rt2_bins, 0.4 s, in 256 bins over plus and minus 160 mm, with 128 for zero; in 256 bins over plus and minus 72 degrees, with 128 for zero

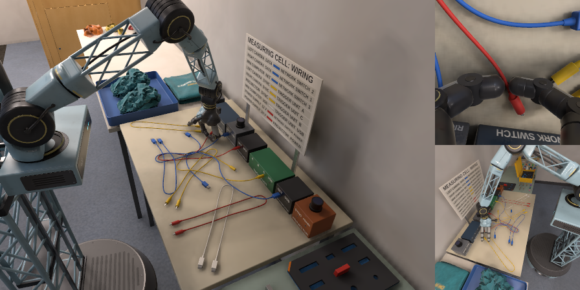R 659 351 4, -3 6 -100, -41 91 7, 4, tips 0 -15 158, 30 125 157, 0 12 161, -30 124 157. Base. Camera 413 -843 909, 19 76 -62, 97 -23 1

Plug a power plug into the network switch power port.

0 127 128 131 128 128 128 255 128 132 128 128 128 128 128 123 128 128 128 128 128 128 128
